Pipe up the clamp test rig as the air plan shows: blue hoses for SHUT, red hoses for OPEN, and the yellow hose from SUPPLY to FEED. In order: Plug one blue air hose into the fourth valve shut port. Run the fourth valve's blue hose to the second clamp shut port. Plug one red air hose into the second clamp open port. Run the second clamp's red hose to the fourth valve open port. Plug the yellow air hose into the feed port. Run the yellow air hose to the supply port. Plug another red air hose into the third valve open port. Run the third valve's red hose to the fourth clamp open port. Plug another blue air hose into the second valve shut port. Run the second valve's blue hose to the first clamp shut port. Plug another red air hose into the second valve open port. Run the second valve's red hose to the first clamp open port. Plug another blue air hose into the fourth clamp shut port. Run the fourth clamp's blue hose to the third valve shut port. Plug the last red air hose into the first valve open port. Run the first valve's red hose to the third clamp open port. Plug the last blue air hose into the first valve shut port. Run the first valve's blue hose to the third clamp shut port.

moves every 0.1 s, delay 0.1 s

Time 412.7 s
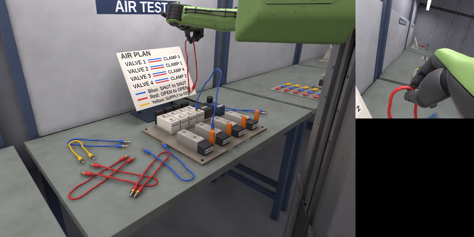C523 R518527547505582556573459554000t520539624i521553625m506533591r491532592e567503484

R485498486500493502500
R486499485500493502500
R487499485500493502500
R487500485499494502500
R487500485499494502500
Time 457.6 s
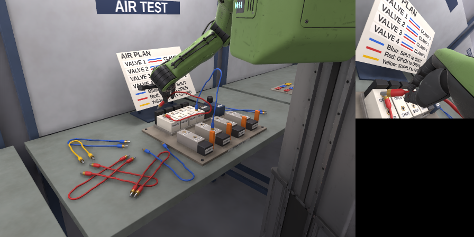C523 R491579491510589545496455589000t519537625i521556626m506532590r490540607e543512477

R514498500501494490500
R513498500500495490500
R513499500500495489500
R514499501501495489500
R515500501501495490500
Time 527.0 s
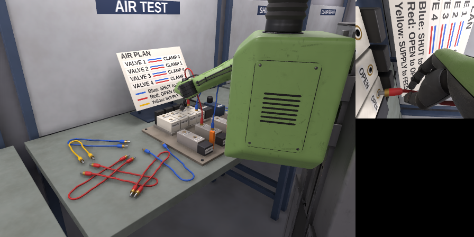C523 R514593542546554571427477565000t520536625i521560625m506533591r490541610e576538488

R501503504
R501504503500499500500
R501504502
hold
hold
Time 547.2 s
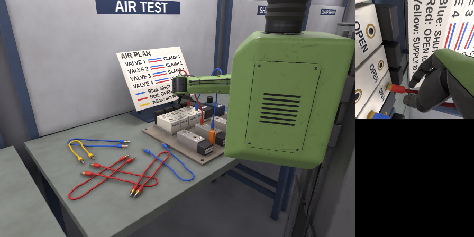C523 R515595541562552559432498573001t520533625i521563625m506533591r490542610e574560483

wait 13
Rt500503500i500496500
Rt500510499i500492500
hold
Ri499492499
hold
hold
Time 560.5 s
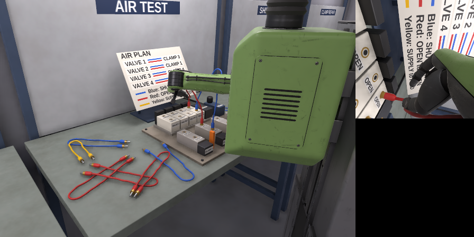C523 R508589534558557558430499571008t519527625i521566625m506533591r487581621e570562482

R485485483497498501500
R485485483497498502500
R486487483497498502500
R487488485497498502500
R489489487497497502500
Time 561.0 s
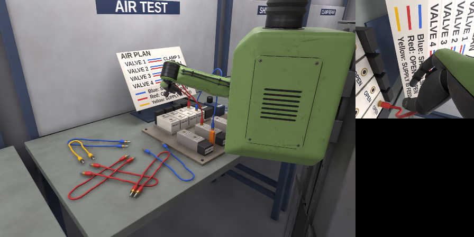C523 R499582525554562557427501568008t519527625i521566625m506533591r487581621e563568480

R490491488e490504497
R492492490499498501500
R492494491498499501500
R493493493498499501500
R495495494499499501500
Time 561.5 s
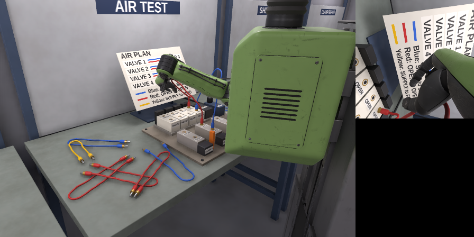C523 R494578519550565556425502566008t519527625i521566625m506533591r487581621e557571478

R498497496
hold
R500500500
hold
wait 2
R500498500e501497500
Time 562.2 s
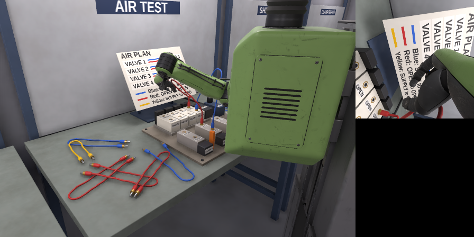C523 R493577518549566557424501565008t519527625i521566625m506533591r487581621e555571478

R500494500e501493500
R500489500e501488500
R500483499e500483500
R500477499e499480500
R500474499e498478501
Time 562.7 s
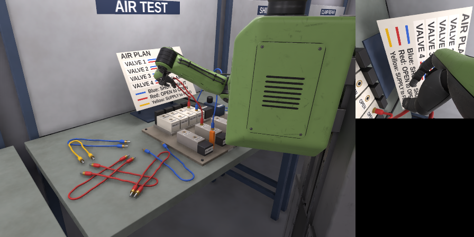C523 R493570518549566557424501565008t519527625i521566625m506533591r487581621e555567478

R500476500e499478501
R500479500e500479500
R500480500e500480500
R500479500e500480500
R500479500e500479500
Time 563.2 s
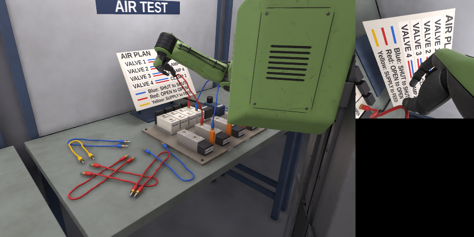C523 R493558518549566557424501565008t519527625i521566625m506533591r487581621e555555478

R500479500e501479500
R500480500e501479500
R500480500e501479500
R500479500e501479500
R500478499e500479500
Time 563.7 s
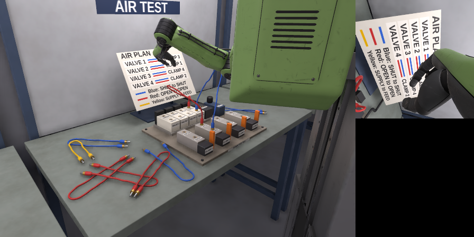C523 R493546518549566557424501565008t519527625i521566625m506533591r487581621e555543478

R500479499e500479500
R500479500e501479500
R500481500e502479500
R500485500e503481499
R500492500
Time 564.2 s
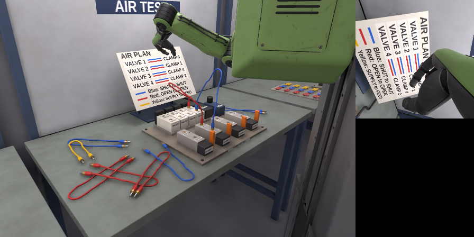C523 R493535518549566557424501565008t519527625i521566625m506533591r487581621e555532478

hold
hold
hold
hold
hold
R500500498501499501500
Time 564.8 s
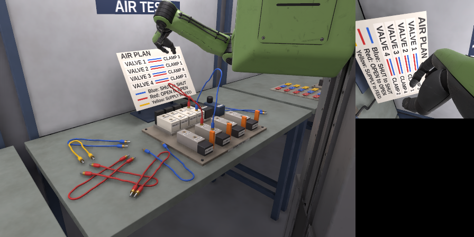C523 R493534518549566557424501565008t519527625i521566625m506533591r487581621e555529478

R500502498502498502500
R500503497503497503500
R501504496503496504500
R501505496504496504500
R500506494504494505500
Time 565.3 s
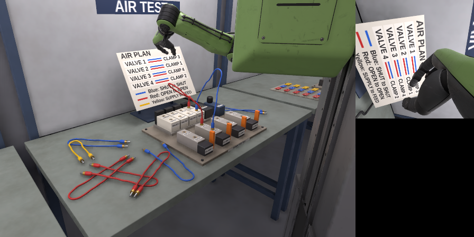C523 R493536517544566561421495562008t519527625i521566625m506533591r487581621e560528478

R499508493503493506500
R500509492503492506500
R500510491502491505500
R499511491501490504500
R499511492500490503500
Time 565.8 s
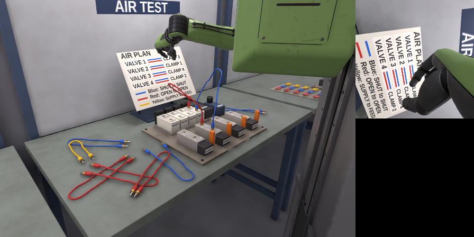C523 R493540514529565571415483550008t519527625i521566625m506533591r487581621e572520481

R499510493499491503500
R499509493499492502500
R499509493498492500500
R499508493498493499500
R499508494498494498500
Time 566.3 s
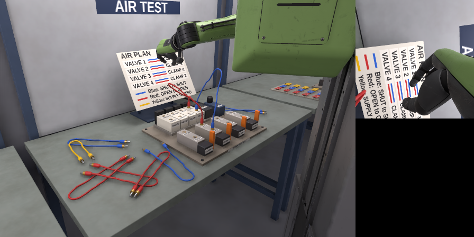C523 R492545510514566574408480535008t519527625i521566625m506533591r487581621e577501487

R499507495498494498500
R499506496498495498500
R499505496499496498500
R499506496499497499500
R499504497499498499500
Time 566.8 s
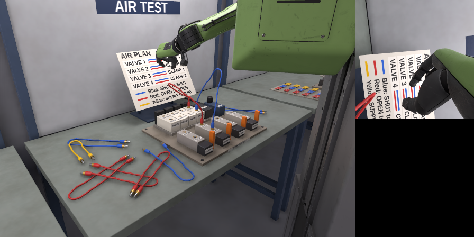C523 R491548508509567574405484526008t519527625i521566625m506533591r487581621e574489489

R500504498500498499500
R500502498e500500500
Re499498501
R499500499500500500500e500499500
hold
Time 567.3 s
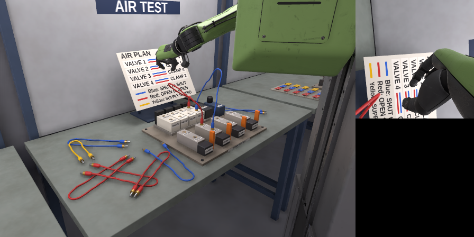C523 R491550507508567574404485523008t519527625i521566625m506533591r487581621e575490489

Rt500496500i500504500
hold
Ri500503500
hold
hold
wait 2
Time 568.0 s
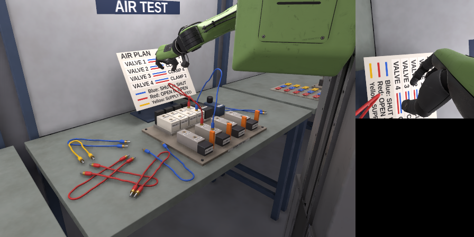C523 R491550507508567574404485523013t519523625i521570625m506533591r487581621e575490489

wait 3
R501499499501499498500e500499500
R502499498502498496500
R502500497503496495500
R502501497504495493500
R501503498504494492500e501502500
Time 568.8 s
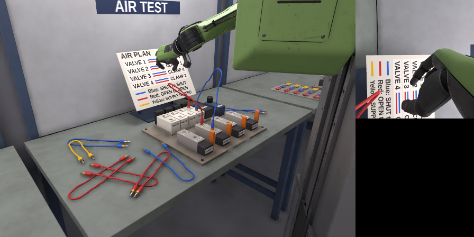C523 R492549506508564576402491519014t519523625i521570625m506533591r487581621e575489489

R498505499504492492500
R493508500501489494500e495491502
R488510501498488496500
R486510502496489498500
R486510504495491500500
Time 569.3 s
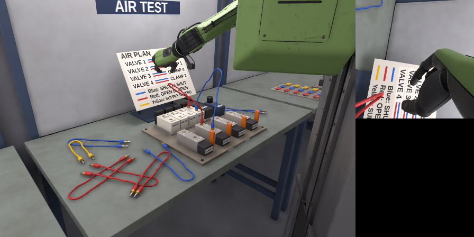C523 R488553506501562579400502500014t519523625i521570625m506533591r487581621e573486490

R486509504494491500500
R487508504494491501500
R488507503493492501500
R489506502493493501500
R490506501493492501500
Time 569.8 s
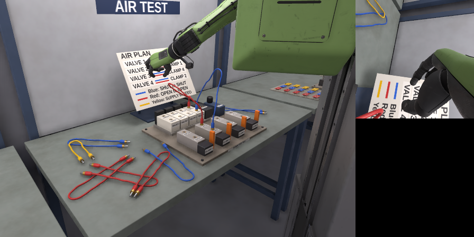C523 R481558508489570570401500484014t519523625i521570625m506533591r487581621e569480491

R491506501492492502500
R493505501492493502500
R494504501492493502500
R494503501492493501500
R495502501492494501500
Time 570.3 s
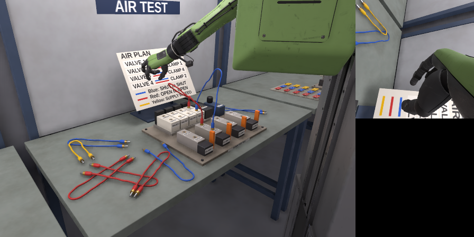C523 R476561508477579557405494471014t519523625i521570625m506533591r487581621e568479491

R496502500492494501500
R498501500491493501500
R499499501492493501500
R500499501492494500500
R501499500491494500500
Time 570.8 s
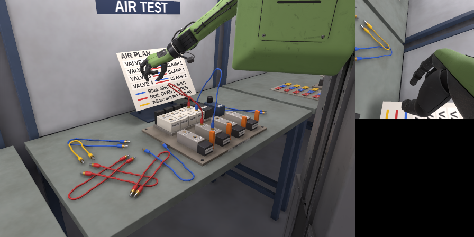C523 R474562508470586541409487461014t519523625i521570625m506533591r487581621e567478491

R502497500491494500500
R503496500492494500500
R504496500492494500500
R506496500491494500500
R507494500491494500500
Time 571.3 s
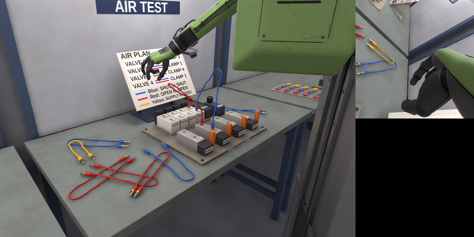C523 R476560507467592522414480453014t519523625i521570625m506533591r487581621e566477491

R507493500491494499500
R509493500491495499500
R511493499491495498500
R512493499491494498500
R513493499491494497500
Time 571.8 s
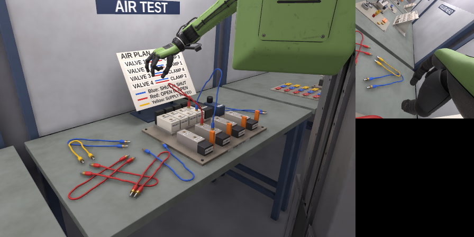C523 R481557507467594502419473448014t519523625i521570625m506533591r487581621e565476491

R515494500490495497500
R517493501490496495500
R519494501489497493500
R517497499490500490500
R513502499492502488500
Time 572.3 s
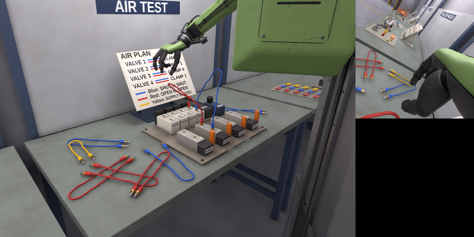C523 R490554506477596482420471447014t519523625i521570625m506533591r487581621e564476491

R507510499497504490500
R502518499502505494500
R501521500505505497500
R501520501506504499500
R501517500506504500500
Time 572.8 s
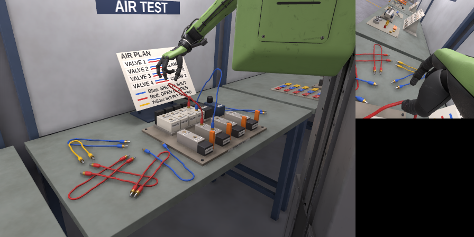C523 R494562506488598483413481454014t519523625i521570625m506533591r487581621e561475492

R501515500505503501500
R501512500504502500500
R501509500504502500500
R500507499503502500500
R500506499503502500500
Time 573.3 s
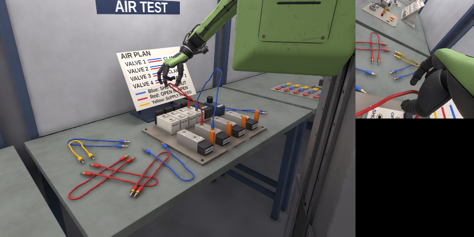C523 R494569506486599491411484457014t519523625i521570625m506533591r487581621e563477491

R501504500
hold
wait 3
Rt500507500i500493500
Rt500515500i501492501
Ri501492500
